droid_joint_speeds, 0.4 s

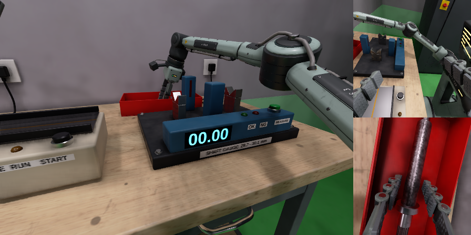R joints 115 23 -111 43 -60 76 -67, 786 -189 6, 34 23 -91, 94 -12 32, 44. L joints 90 45 -30 90 -39 90 0, 428 120 266, -16 -93 -32, -92 2 39, 116. Torso joints 206. Camera 156 -31 175, 88 -31 -36, -33 -94 0

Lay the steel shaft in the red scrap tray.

[0.09, 0.02, 0.02, 0.02, 0.00, 0.09, 0.02, 0.62, 0.00, 0.00, 0.00, 0.00, 0.00, 0.00, 0.00, 0.00, 0.000]
